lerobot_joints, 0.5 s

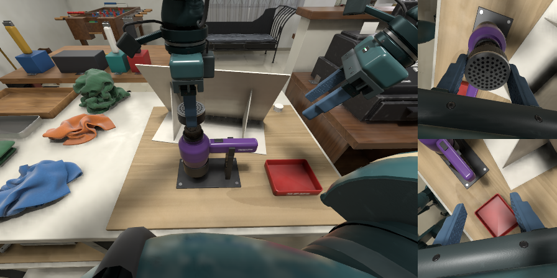R joints 44 134 -29 132 -37 60 -32, 294 -336 269, 38 33 -86, 65 -76 -1, 64. L joints 140 -11 -120 77 -31 75 139, 385 -105 250, 0 1 -100, 96 -28 0, 56. Torso joints 320. Base. Camera 105 -31 452, 66 -27 -70, -38 -93 0
{"right_j1.pos": 43.7, "right_j2.pos": 133.6, "right_j3.pos": -28.9, "right_j4.pos": 131.7, "right_j5.pos": -36.7, "right_j6.pos": 59.7, "right_j7.pos": -32.1, "right_grip.pos": 58, "left_j1.pos": 139.9, "left_j2.pos": -10.6, "left_j3.pos": -119.5, "left_j4.pos": 77.0, "left_j5.pos": -30.7, "left_j6.pos": 75.4, "left_j7.pos": 138.7, "left_grip.pos": 51, "t1.pos": 320.3, "forward.pos": 0.0, "left.pos": 0.0, "turn_left.pos": 0.0}

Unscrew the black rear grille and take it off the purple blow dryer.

{"right_j1.pos": 32.8, "right_j2.pos": 132.8, "right_j3.pos": -16.0, "right_j4.pos": 135.5, "right_j5.pos": -37.5, "right_j6.pos": 52.2, "right_j7.pos": -21.8, "right_grip.pos": 58, "left_j1.pos": 140.1, "left_j2.pos": -5.2, "left_j3.pos": -121.3, "left_j4.pos": 81.3, "left_j5.pos": -32.3, "left_j6.pos": 74.6, "left_j7.pos": 136.4, "left_grip.pos": 42, "t1.pos": 320.4, "forward.pos": 0.0, "left.pos": 0.0, "turn_left.pos": 0.0}
